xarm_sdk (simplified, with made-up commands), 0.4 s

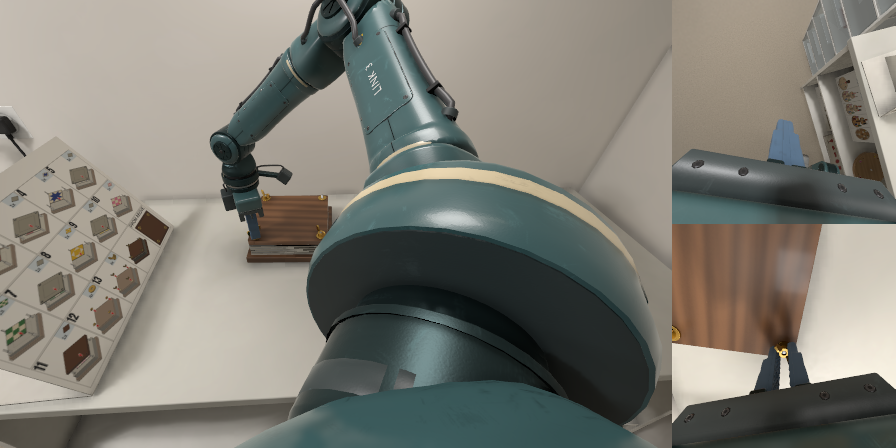R 449 -448 82, -1 0 -100, -75 66 0, 12. L 428 251 203, 37 -1 -93, -1 -100 0, 0. Base. Head -64 40. Camera 66 -76 522, 33 -69 -64, -90 -43 0
right.set_servo_cartesian([449.0, -447.6, 82.3, 179.8, -0.2, -131.6])
right.set_gripper_position(96)
left.set_servo_cartesian([428.2, 251.2, 202.7, 179.7, -22.0, -0.2])
left.set_gripper_position(0)
base.move(0.0, 0.0, 0.0)
head.move(-64.3, 40.0)

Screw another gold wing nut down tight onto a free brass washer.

right.set_servo_cartesian([450.3, -448.1, 82.3, 180.2, 0.2, -131.7])
right.set_gripper_position(312)
left.set_servo_cartesian([428.4, 251.0, 202.6, 179.7, -22.0, -0.2])
base.move(0.1, 0.0, 0.0)
